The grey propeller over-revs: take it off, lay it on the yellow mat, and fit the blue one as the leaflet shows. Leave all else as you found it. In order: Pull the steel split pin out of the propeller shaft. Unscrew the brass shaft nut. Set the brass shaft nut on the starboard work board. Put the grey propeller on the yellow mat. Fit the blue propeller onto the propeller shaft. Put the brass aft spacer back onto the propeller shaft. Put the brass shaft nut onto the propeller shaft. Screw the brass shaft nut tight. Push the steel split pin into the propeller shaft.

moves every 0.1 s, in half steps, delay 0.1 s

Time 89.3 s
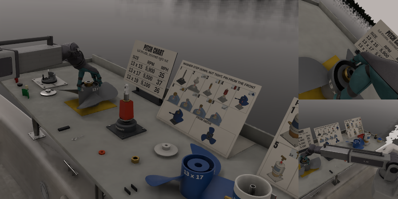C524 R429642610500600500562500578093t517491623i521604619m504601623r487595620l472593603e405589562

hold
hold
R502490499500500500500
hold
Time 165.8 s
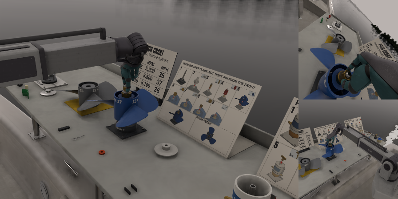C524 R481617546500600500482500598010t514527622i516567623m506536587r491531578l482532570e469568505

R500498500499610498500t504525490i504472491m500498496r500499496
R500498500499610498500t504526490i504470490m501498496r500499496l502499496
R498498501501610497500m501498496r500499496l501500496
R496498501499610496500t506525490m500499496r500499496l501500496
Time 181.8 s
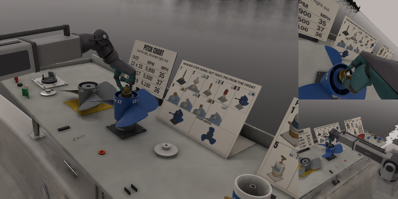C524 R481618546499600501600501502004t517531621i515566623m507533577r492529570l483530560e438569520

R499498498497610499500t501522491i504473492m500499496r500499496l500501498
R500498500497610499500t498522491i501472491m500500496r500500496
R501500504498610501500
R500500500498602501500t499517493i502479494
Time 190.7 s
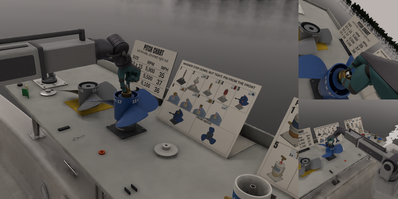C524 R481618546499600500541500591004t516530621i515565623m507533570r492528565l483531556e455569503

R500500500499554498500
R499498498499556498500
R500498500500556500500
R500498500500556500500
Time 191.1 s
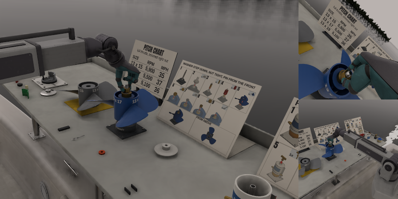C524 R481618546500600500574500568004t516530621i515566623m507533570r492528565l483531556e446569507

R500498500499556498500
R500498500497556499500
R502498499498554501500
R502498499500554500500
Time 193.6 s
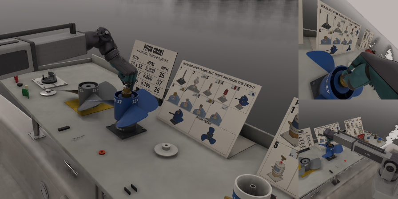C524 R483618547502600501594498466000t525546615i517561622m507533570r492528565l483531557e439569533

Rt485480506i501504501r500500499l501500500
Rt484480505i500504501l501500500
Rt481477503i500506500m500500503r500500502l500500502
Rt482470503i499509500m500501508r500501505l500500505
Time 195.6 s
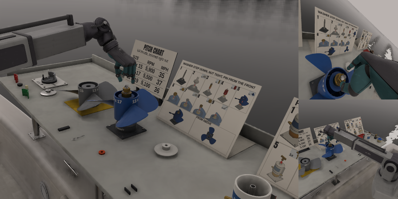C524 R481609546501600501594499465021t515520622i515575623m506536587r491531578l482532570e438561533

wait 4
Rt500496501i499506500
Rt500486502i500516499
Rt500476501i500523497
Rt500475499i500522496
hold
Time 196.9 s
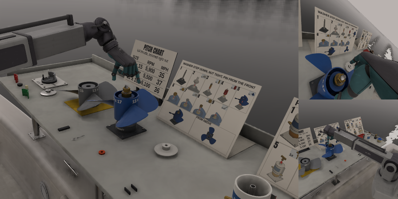C524 R481609546501600501594499465065t515490622i515603619m506536587r491531578l482532570e438561533

R443492468498518501500t500506500i500495502
R418498456500522500500t500509500i500492503
R407506449501526502500t500510500i500490503
R403508448499528503500t500509498i500490499
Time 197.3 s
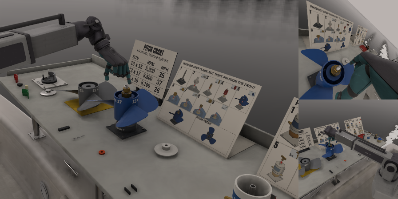C524 R471608541501600501589499455057t515496622i515598620m506536587r491531578l482532570e429561529

R403508450499528503500t500510492i500490492
R403510448499528503500t500510488i500490487
R401516444497530503500t500509488i501490486
R410528450497532503500t501509491i502490491
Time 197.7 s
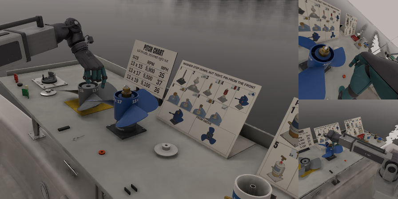C524 R449610530501600501578500438036t515509615i515584614m506536587r491531578l482532570e412562522

R418542458499532503500t502510494i502490496
R436566467499520503500t501510496i501492499
R453588473t501504498
R477602487499502503500t500504498
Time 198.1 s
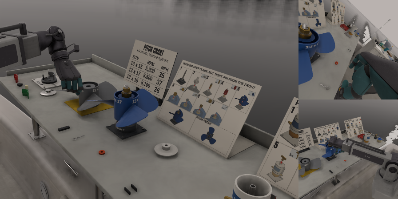C524 R432619520501600501564500423018t517521606i517572606m506536587r491531578l482532570e399570517

R494614496t500503499
R504614499t500501500i501496499
R504608501t501506498i502491496m500499497r500499497l501500498
R501594502t501501500i500500499m500501500r500499500l500501501
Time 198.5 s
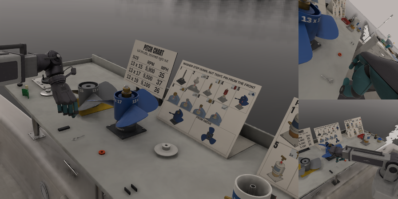C524 R429643518501600500563500423013t517525604i517569606m506536587r491531578l482532570e397589515

R498576501i499503501m500501501r500500501
R500544500
hold
Rr500500499l501500500
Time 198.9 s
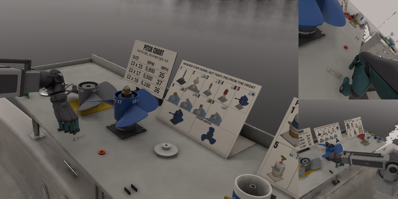C524 R429659518500600500564500423011t518526604i517569605m506537587r491531579l481533571e397603516

hold
hold
R501522502500492500500t499502500i500498500
R499540504500486500500t499501500i500499500
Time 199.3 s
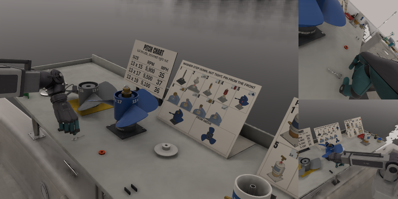C524 R429659518500600500563500423012t518526604i517569605m506537587r491531578l482532570e397602516

R499538504500488500500t500506498i501494497m500499498r500500498l501500499
R501524504t500501500i500498500m500499500r500500499l500500501
R503520501500498500500t500501500i500498500l500500501
R503516501t501507498i501492497m500499498r500499497l501500498
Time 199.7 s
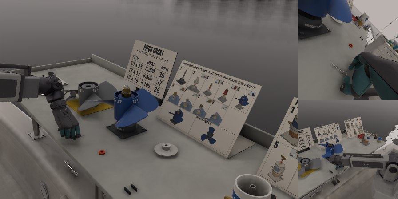C524 R428666519500600500569500428006t517530603i518565604m507536586r491531578l482532570e396608515

R503510501t500499500i500500501m500501500r500500501l501500500
Rt500499501r500500501
Ri499506503
Ri499506503
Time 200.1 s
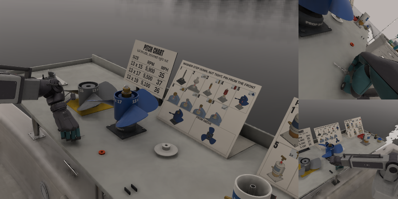C524 R429668519501600500569500428003t517531603i519561603m507536586r492531578l482532570e396610516

Rt500500501i499500502
R502502499t500503501i500497501
Rt500504500
Rt500505500i500496500
Rt500504500i501496499
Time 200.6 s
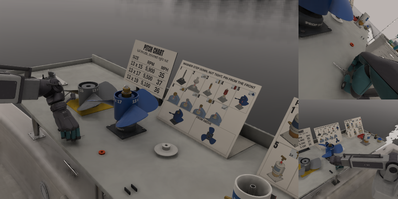C524 R429668519501600500569500428000t517534604i519560604m507537587r492531578l482532570e396610515

Rt500503500i501496499
Rt500498500i501496499
Rt500500499i500498499r500500499
Rt500503498i500496498m500498497r500499497l501500498
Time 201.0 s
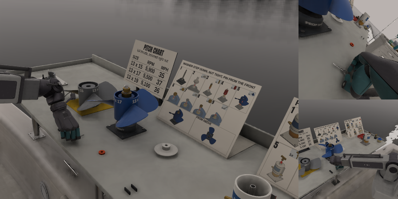C524 R429668519501600500569500428000t517534604i519557604m507537587r492531578l482532570e396610515

Rt501506497i501496497m500498496r500499496l501499496
Rm500498496r500499496l502499496
Rm500498496r500499496l502499496
R503500501m500498496r500499496l502500496
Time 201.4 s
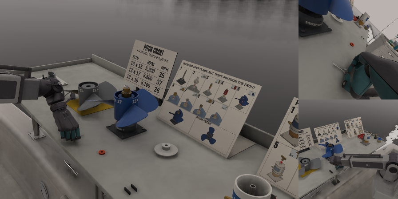C524 R428668519501600500569500428000t518536604i519558604m507535583r492530575l483531566e396610515

R502492499m500499496r500499496l501499496
R500482500m500499496r500499496l501499496
R500472500501500502500m500499496r500499496l500500497
R503462501503502503500m500499496r500499496l500500498
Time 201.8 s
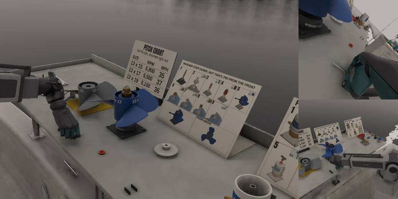C524 R428665519500600500569500428000t518536604i520559604m507533578r492529571l484530561e396608515

R502438499506504504500m500499496r500499496l500500498
R501412497511506507500m500499496r500499496l500501498
R503398497513508508500
R505396496511508509500m500500497r500500497
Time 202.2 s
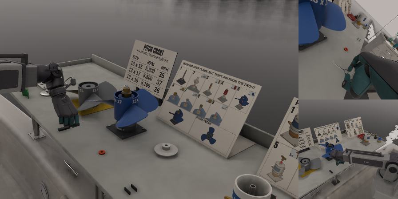C524 R428650519496600506567507426000t518536604i520559604m507532573r492528566l483531557e397596513

R508392497511508509500
R512392498511508509500
R534402506516510509500
R558416516519512513500
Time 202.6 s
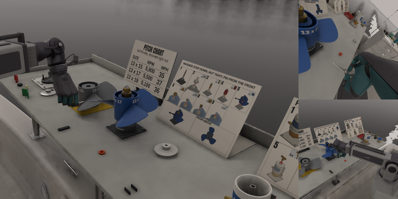C524 R430626519491598516561518423000t518536604i520559604m507532570r492528565l483531557e401575509

R584446529520512515500
R601474536520512515500
R603494537519512513500
R596502533518510511500
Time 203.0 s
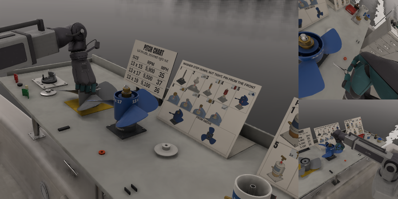C524 R447616525483594531551535422000t518536604i520559604m507532570r492528565l483531557e420563510

R577504529513508506500
R555504526
R542502524502502499500
R534502525
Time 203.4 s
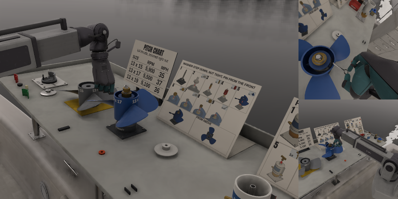C524 R462617532480590538546543422000t518536604i520559604m507532570r492528565l483531557e438562514

R521502518
hold
hold
hold
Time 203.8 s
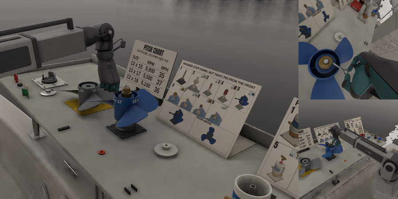C524 R466617535481590539546543422000t518536604i520559604m507532570r492528565l483531557e442562517

hold
R503500503497494505500
R505502503496488508500
R507502502495486510500
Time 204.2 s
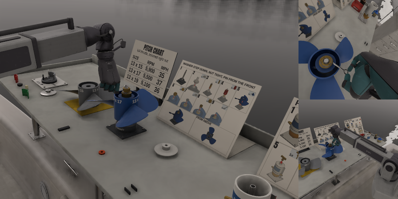C524 R466617535477590537547543423000t518536604i520559604m507532570r492528565l483531557e443562518

R505500503496488508500
R506500504497494505500
R505502503499498503500
R505502503
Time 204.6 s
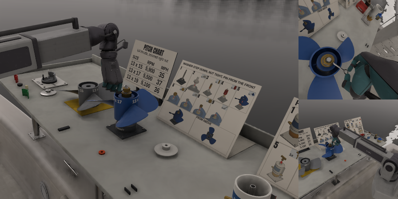C524 R466617535471590533550544426000t518536604i520559604m507532570r492528565l483531557e446562519

hold
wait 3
R503500501
R506500504
R508500506
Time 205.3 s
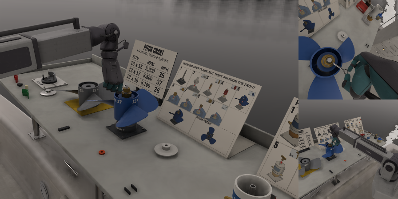C524 R467617535471590533550544426000t518536604i520559604m507532570r492528565l483531557e447562520

R508500504
R506500504
R508498504
R508498504
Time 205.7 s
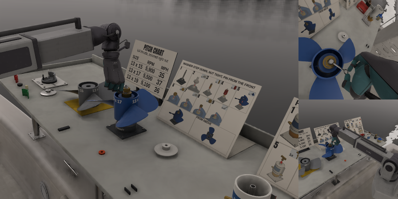C524 R468617536471590533550544426000t518536604i520559604m507532570r492528565l483531557e448562521

R506500504
R504500505
R503500503
hold
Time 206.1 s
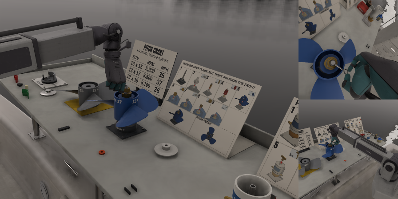C524 R469617537471590533550544426000t518536604i520559604m507532570r492528565l483531557e449562522

hold
hold
Rt500503498i501493497m500501499r500501498
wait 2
R503500503
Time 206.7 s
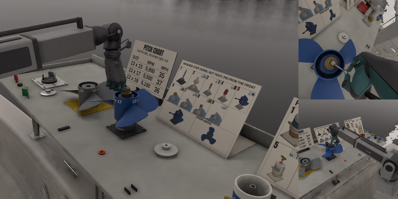C524 R469617537471590533550544426000t518536604i520558604m507533570r492528564l483531557e450562522

R506500506
R509500508
R509500508
R508500506497500497500
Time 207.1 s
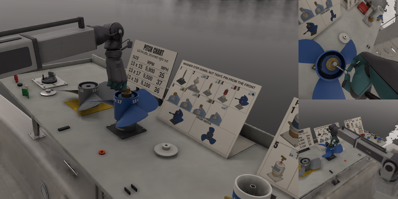C524 R471617538471590533550544426000t518536604i520558604m507533570r492529564l483531557e451562523

R506500506492500494500
R506500506484500489500
R506498506475500483500
R504498507472500480500
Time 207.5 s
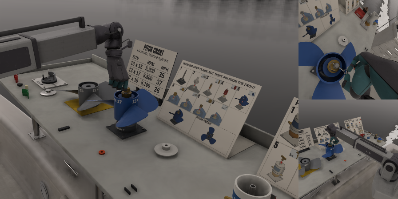C524 R472617539476594525553534422000t518536604i520558604m507533570r492529564l483531557e450562527

R507500508472500478500
R509502508472500480500
R507500508473500482500
R507500508481500487500
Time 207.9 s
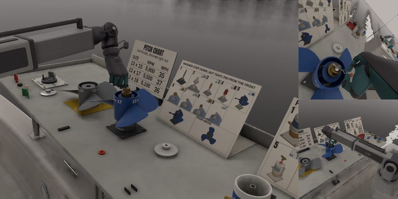C524 R474617540491599505556509418000t518536605i520558604m507533570r492529564l483531557e445565538

R506500506489500493500
R508500506
R508502506
R508502506
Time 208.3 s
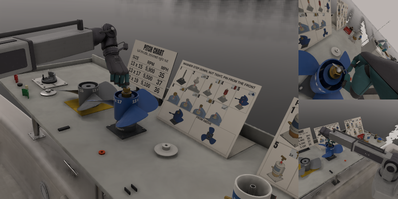C524 R476617541496600497556500417000t518536605i520558604m507533570r492529564l483531557e444568543

hold
hold
hold
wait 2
Rt500502499i500497498
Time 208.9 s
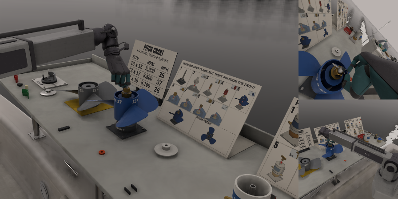C524 R476617542496600497556500417000t518536605i520558604m507533570r492529564l483531557e445568544

Rt501500500i500501500r499500500
Rt500499500r500500499
Rr500500499
Rt499497500i499503501m500500505r500500503l500500502
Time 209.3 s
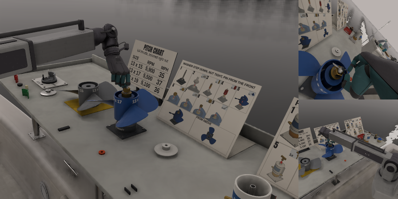C524 R476617542496600497556500417000t518535605i520559604m507533570r492528565l483531557e444568544

Rt500494500i499506501m500502509r499501506l500499506
Rt499492501i498509501m500502509l499500507
Rt499492500i498509500m500503509l499501509
Rm500502507r500502505l500501507
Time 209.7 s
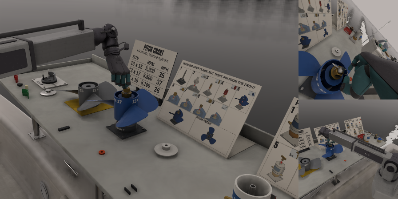C524 R476617542496600497556500417007t518528605i518566605m507534579r492529571l482531563e445568544

Rt500498499m500501503r500502505l500501506
Rm499501503r500501503
Rr500501502
R501490502r500500502l501501502
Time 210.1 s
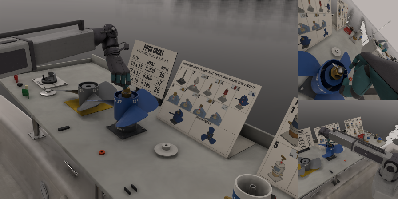C524 R476617542496600497556500417014t517525604i517571605m506536584r492531576l482532569e445568544

R501470504m500500502
R501456502
R497452499
R486454490
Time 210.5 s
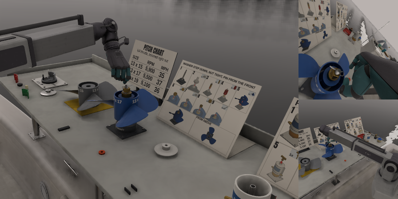C524 R476610542496600497556500417014t517525604i517571605m506536586r492531578l482532570e445563545

R472454480
R457456466t499497501i499503500
R446454453t499494502i499507500
R439452444t498490503i498510503
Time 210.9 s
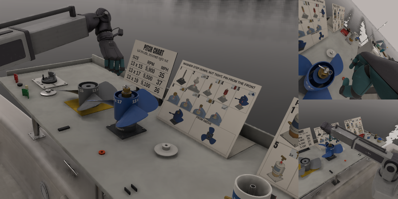C524 R469600536496600498556500417016t517523605i517572605m506536587r492531578l482532570e439555540

R439452443t498489507i498511508
R443456449t499489511i499510512
R454464458t500491512i500506512
R472476473498500501500
